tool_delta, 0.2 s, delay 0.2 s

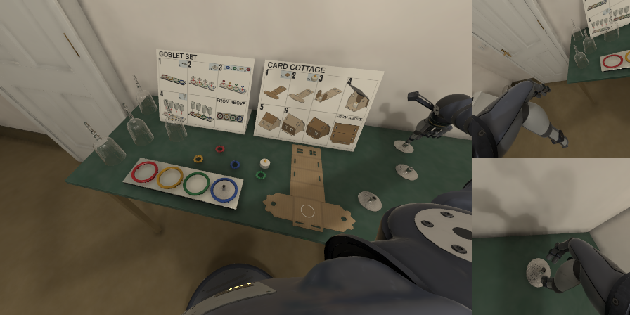R 714 501 501, 0 100 0, 86 0 51, 36, tips 15 21 125, 24 72 126, 6 72 125, -10 41 66, -21 39 60. L -562 242 69, 0 100 0, 34 0 -94, 96, tips 15 12 123, 21 -106 124, 4 -106 125, -13 -107 122, -28 -104 102. Base. Head -20 51. Camera 556, 0 78 62, 100 0 0

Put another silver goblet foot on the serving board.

R501500511500500500499t500500500m500500500r500500499l500500500 L500500500 B500500500
